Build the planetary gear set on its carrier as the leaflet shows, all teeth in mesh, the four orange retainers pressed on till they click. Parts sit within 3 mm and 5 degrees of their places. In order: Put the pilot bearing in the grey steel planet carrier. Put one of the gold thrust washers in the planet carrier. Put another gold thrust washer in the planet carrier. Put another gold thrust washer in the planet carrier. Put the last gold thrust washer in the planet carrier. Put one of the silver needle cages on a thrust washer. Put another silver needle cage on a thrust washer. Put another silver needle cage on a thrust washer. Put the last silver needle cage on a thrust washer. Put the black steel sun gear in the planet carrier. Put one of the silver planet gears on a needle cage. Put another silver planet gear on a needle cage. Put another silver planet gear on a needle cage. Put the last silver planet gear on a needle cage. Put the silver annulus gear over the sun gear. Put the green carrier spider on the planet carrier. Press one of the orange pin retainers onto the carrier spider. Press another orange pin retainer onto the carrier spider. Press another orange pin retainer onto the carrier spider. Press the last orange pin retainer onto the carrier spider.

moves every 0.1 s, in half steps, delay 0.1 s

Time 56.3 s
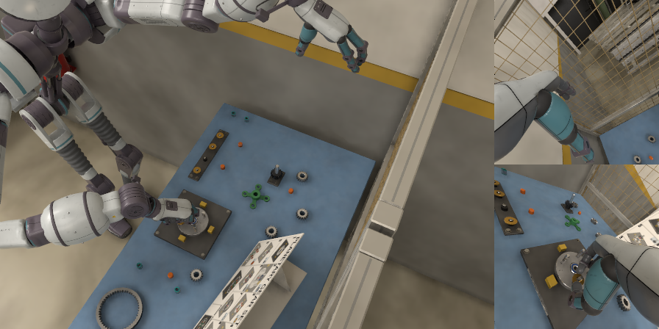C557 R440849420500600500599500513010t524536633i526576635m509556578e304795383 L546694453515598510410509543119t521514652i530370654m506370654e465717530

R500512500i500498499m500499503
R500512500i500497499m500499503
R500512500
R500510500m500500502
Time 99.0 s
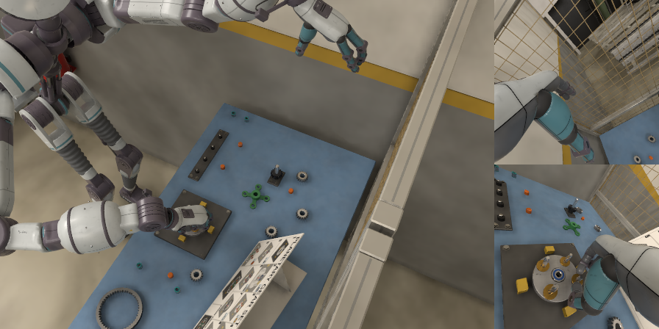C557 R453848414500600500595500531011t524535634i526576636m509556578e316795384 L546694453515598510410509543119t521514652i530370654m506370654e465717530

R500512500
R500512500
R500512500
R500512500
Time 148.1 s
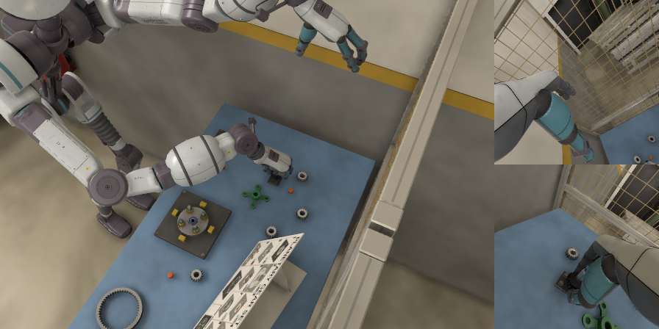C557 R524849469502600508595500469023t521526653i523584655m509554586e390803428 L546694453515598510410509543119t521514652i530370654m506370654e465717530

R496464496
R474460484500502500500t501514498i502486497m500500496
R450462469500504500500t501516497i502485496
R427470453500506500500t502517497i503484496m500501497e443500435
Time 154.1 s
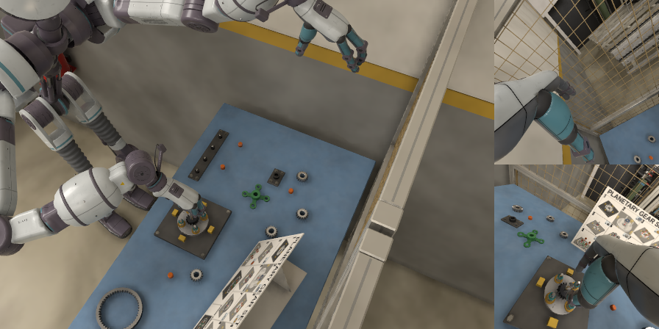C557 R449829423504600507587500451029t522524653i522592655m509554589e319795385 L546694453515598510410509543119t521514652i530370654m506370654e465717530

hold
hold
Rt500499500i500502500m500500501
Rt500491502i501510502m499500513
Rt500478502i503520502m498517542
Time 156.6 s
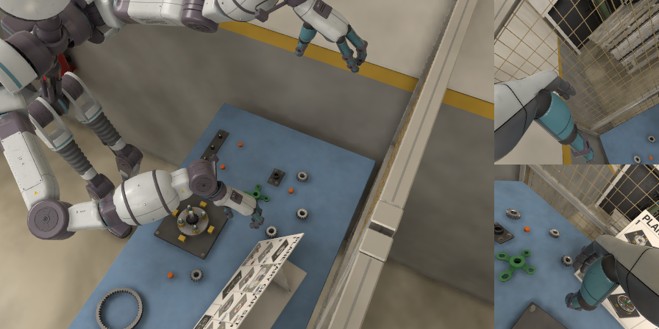C557 R494835416498600495595501469058t521519653i534597655m509597655e357794396 L546694453515598510410509543119t521514652i530370654m506370654e465717530

R590530489490490500500t500501500m500499500e573496547
R576528491492490500500t500502500m500498500e561494543
R560528493492490500500m500501500
R540526494494492498500m500501500
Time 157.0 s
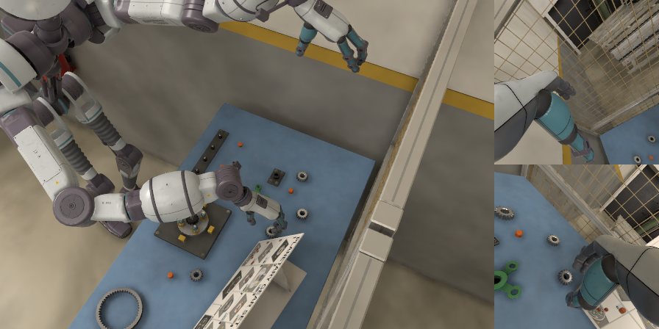C557 R512841414496599490597501476055t522520653i534596655m509595655e373792405 L546694453515598510410509543119t521514652i530370654m506370654e465717530

R522522496494494498500m500501500
R508516498496496498500
hold
R500502498
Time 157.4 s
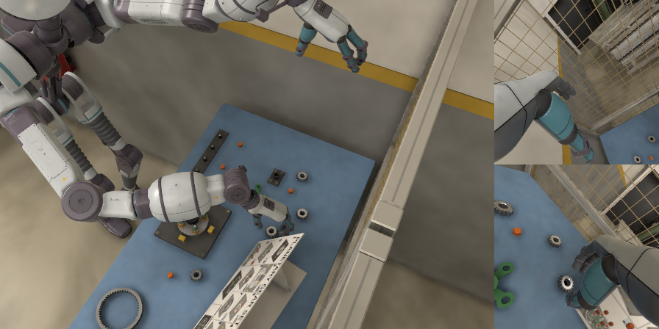C557 R516845413497599486598500480055t522521653i534596655m509596655e378793409 L546694453515598510410509543119t521514652i530370654m506370654e465717530

hold
hold
R504512504500496500500
R508526508500492500500
R508540508
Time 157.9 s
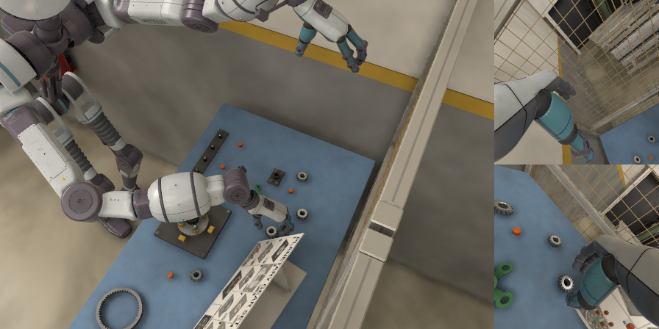C557 R516845413498599486598500481055t522521653i534595655m509596655e377793410 L546694453515598510410509543119t521514652i530370654m506370654e465717530

R504544504t500502500i500498500m500498500
R500536500t500505500i500494500m500495500
R500520500m500495500
Rt500504500i500494500m500495500
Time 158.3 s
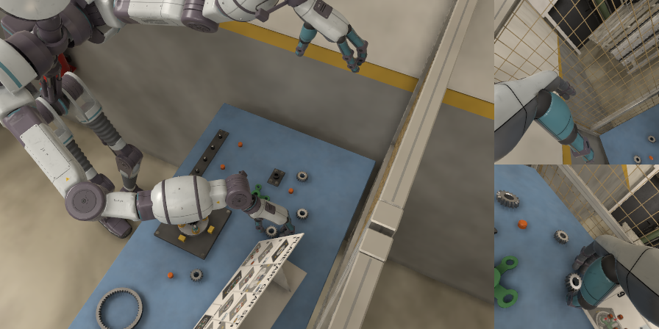C557 R517853414498599486599500484051t522522653i534593655m509594655e378797412 L546694453515598510410509543119t521514652i530370654m506370654e465717530

R498510500t500499500i500494500m500495500
Ri500493500m500495500
Ri500493500m500495500
Rt500499500i500492499m500495500
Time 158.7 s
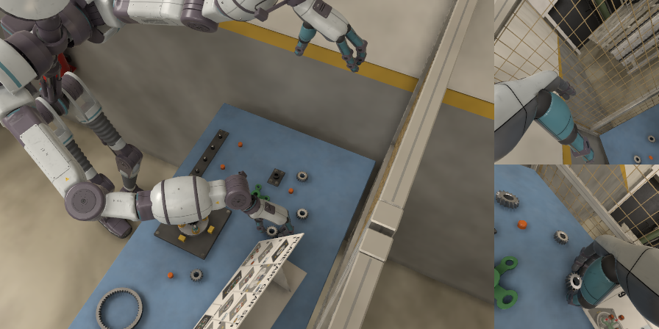C557 R518853414499599486599499484044t521524653i534589655m509587655e378797412 L545694453515598510410509543119t521514652i530370654m506370654e465717530

Ri500492499m500495500
Ri500492499m500495500
Rm500500499
Ri500495500m500501500
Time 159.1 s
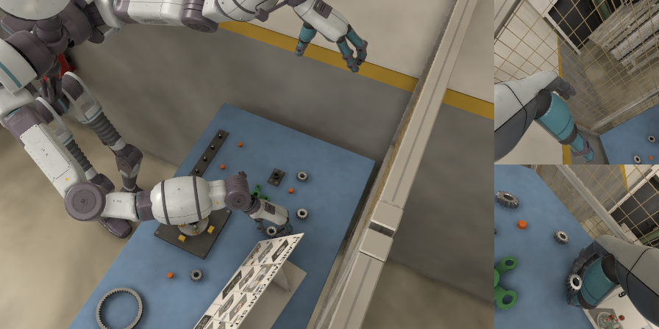C557 R518853414499599486599498484039t521523653i534582655m509582655e378797412 L545694453515598510410509543119t521514652i530370654m506370654e465717530

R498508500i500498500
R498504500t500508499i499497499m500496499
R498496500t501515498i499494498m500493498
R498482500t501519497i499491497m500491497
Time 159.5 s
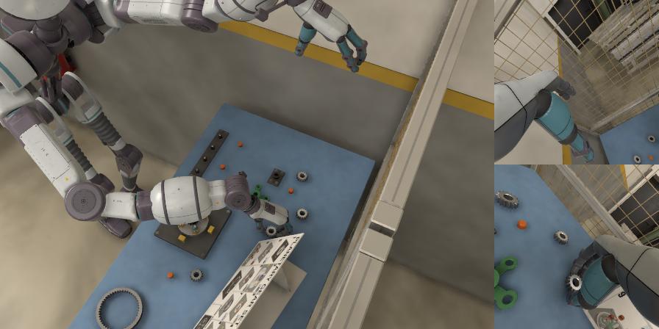C557 R518853414499599486599499484038t521523653i534581655m509582654e378797412 L545694453515598510410509543119t521514652i530370654m506370654e465717530

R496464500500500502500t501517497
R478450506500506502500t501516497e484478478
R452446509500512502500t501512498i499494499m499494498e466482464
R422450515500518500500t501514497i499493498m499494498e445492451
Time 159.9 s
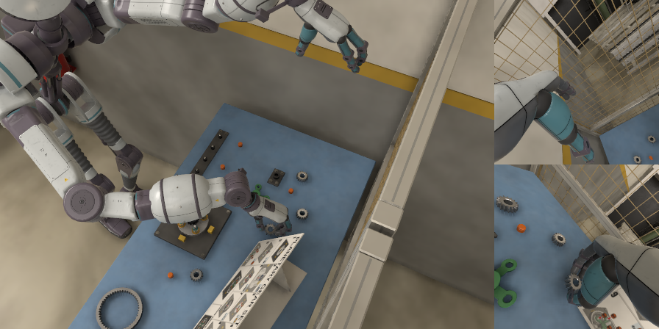C557 R516848414498599486598500482034t521525653i534580654m509580654e377795410 L546694453515598510410509543119t521514652i530370654m506370654e465716530

R402456519500522500500t501516497i499492498m499493498e433500451
R392460521502526502500t502517497i498491498m500492498e429502453
R392460521502526502500e434500459
R392460523502526504500e438498463
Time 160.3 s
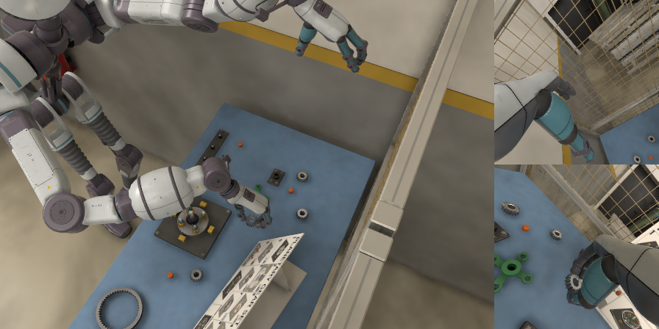C557 R498838418497599487595499468034t521526653i534580655m509580654e364794400 L545693453515598510410509543119t521514652i530370654m506370654e465716530

R392460523500526504500i499490497e442496467
R390460523500526504500e446494471
R392466521500526504500e450496475
R400478519500524504500e456500479
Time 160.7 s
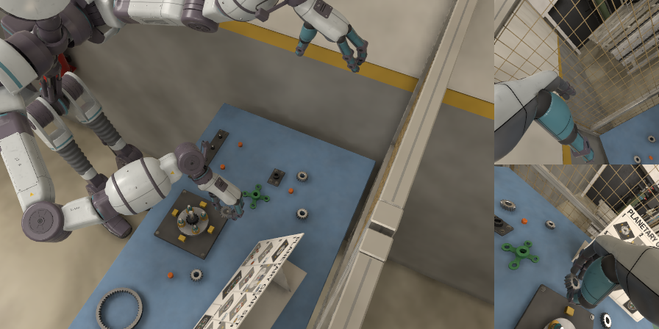C557 R476831423495599488588499452032t521526653i534581655m509577654e351794393 L546694453515598510410509543119t521514652i530370654m506370654e465717530

R416500517500522504500e462508488
R446528511500518504500e476518498
R478544506500512504500e492520506
R496546502502506504500e500520506
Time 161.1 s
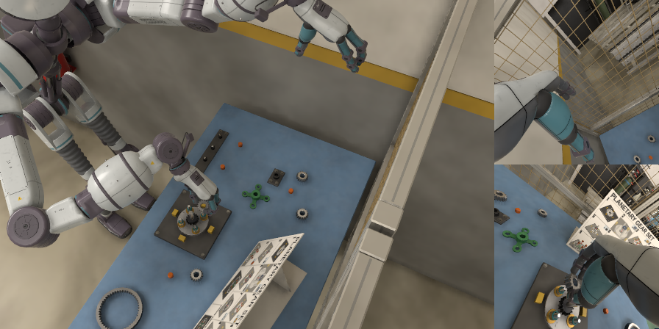C557 R460830426493599489580499439032t521526653i534581655m509577654e343796391 L545693453515598510410509543119t521514652i530370654m506370654e465716530

R502532500e500514504
R500514500e498506502
hold
hold
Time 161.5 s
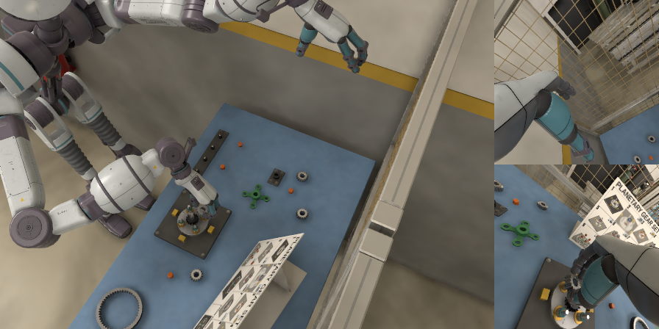C557 R459836426491599490578500437032t521526653i534581655m509577654e343798392 L546694453515598510410509543119t521514652i530370654m506370654e465717530

hold
hold
R502504498500504500500
R500506498500510500500
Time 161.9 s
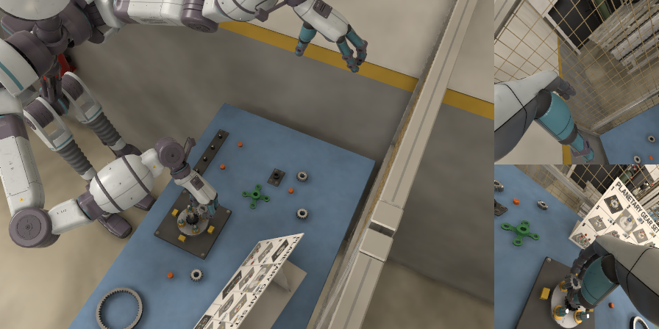C557 R459836427491599489578500437032t521526653i534581655m509577654e343798392 L546694453515598510410509543119t521514652i530370654m506370654e465717530

R500508496500514500500
R500510496498514500500
R502512496498512500500
R502510500
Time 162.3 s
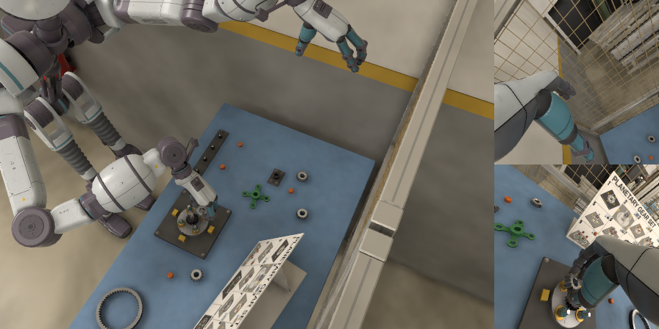C557 R459837426491599490573500431032t521526653i534581655m509577654e344800393 L546694453515598510410509543119t521514652i530370654m506370654e465717530

R500510500
R500510500
R500510500
R500510500
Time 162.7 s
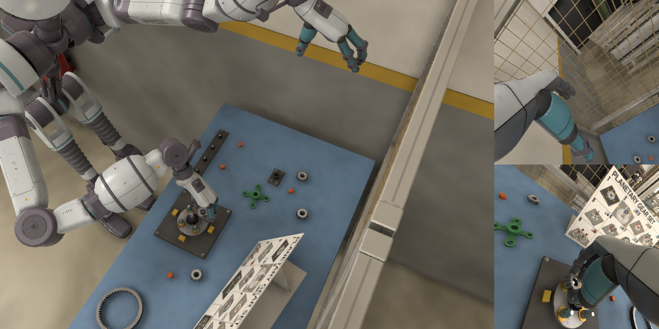C557 R459840426490599489571499429032t521526653i534581655m509577654e345801394 L546694453515598510410509543119t521514652i530370654m506370654e465717530

R500510500
R500514500
R500500500
hold
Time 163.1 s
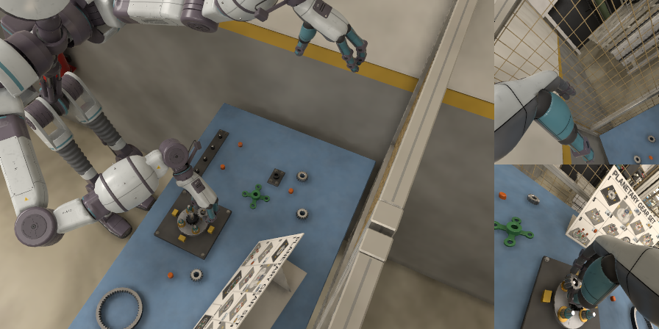C557 R459840426491599489571499429032t521526653i534581655m509577654e345801394 L545694453515598510410509543119t521514652i530370654m506370654e465717530

hold
hold
hold
hold
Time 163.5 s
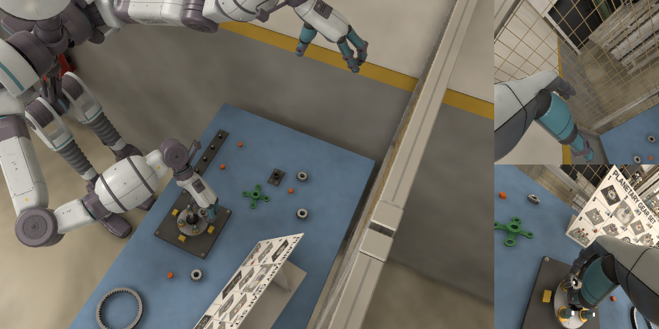C557 R459840426490599489571499429032t521526653i534581655m509577654e345802394 L546694453515598510410509543119t521514652i530370654m506370654e465717530

hold
hold
R500502500502500500500
R498504500 L500500500
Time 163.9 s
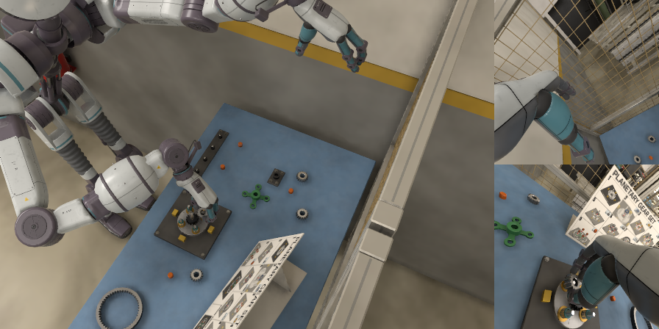C557 R459840426490599489571499429032t521526653i534581655m509577654e345802394 L546694453515598510410509543119t521514652i530370654m506370654e465717530

R498508500502500500500
R500512500t504516497m499496498
R500516500
R500520500
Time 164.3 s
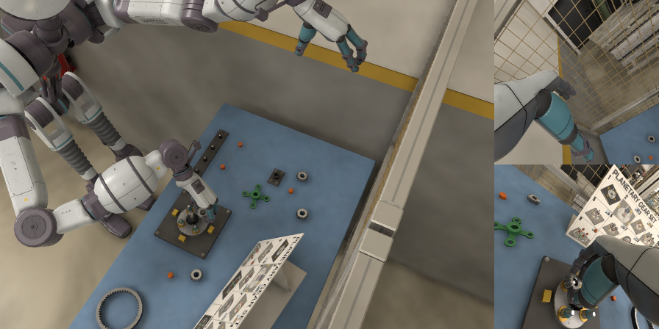C557 R459840426491599490571500429032t521526653i534581655m509577654e344802394 L545693453515598510410509543119t521514652i530370654m506370654e465717530

R502500500
R500500500
hold
hold
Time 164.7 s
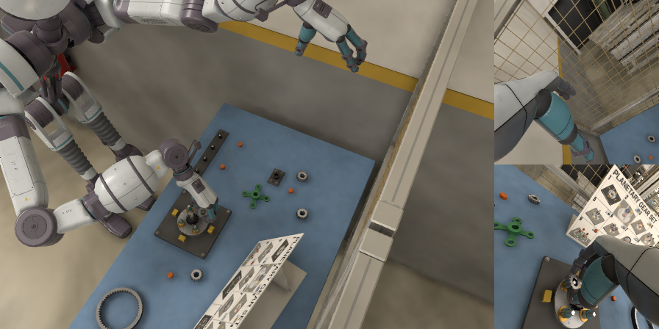C557 R459840426490599490571500429033t522526653i534581655m509578653e344802394 L546694453515598510410509543119t521514652i530370654m506370654e465717530

hold
hold
hold
R498498500
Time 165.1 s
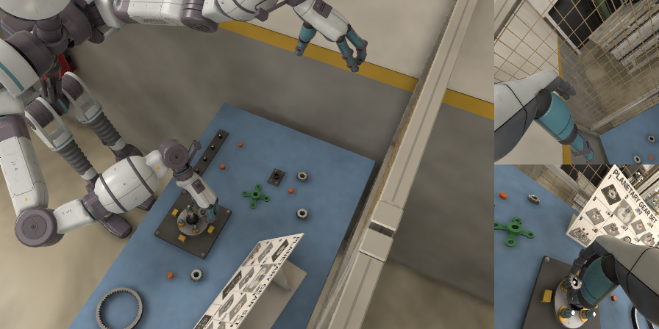C557 R459840426490599490571500429033t522526653i534581655m509578653e344802394 L545693453515598510410509543119t521514652i530370654m506370654e465716530

R498496500
R500494500
R500492500t501516497i499489497m500496499
hold
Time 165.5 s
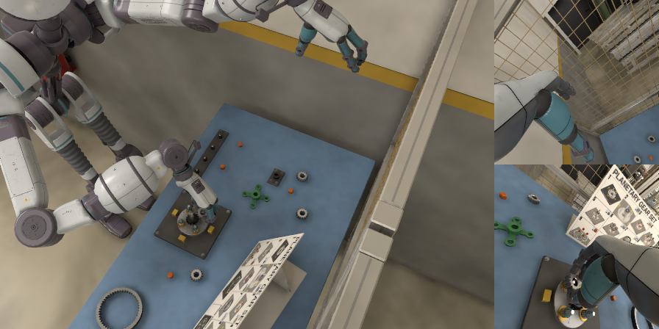C557 R459840426490599491571500429032t522526653i534581655m509578653e344802394 L546694453515598510410509543119t521514652i530370654m506370654e465717530

R500496500
hold
hold
hold
